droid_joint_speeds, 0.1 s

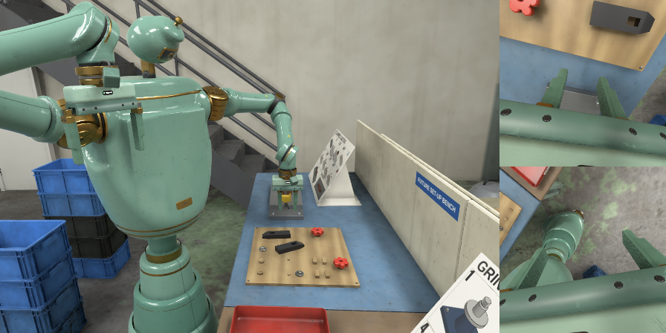R joints 141 65 -106 123 -105 129 -168, 328 -292 451, 0 0 -100, 0 -100 0, 110. L joints 67 84 -102 127 82 -72 16, 273 378 80, 0 0 -100, -81 -58 0, 44. Torso joints 403. Base. Camera 925 -584 588, -63 73 -28, 76 64 -4

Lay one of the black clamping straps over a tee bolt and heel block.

[-0.05, 0.02, -0.01, 0.03, -0.01, -0.05, 0.04, 0.00, 0.08, -0.67, -0.02, -0.25, 0.09, -0.19, -0.83, 0.60, 0.017, 0.000, 0.000, 0.00]
